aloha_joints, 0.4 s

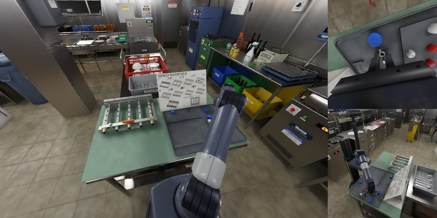R joints 41 66 40 0 75 49, 538 -420 19, 0 0 -100, -100 0 0, 17. Torso joints 526. Base. Camera 22 134 657, 70 -16 -69, -22 -98 0
[0.721, 1.145, 0.689, -0.001, 1.307, 0.854, 0.15, 0.526, 0.000, 0.000, 0.000]

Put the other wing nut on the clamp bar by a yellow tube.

[0.715, 1.080, 0.659, -0.001, 1.403, 0.838, 0.00, 0.526, 0.000, 0.000, 0.000]
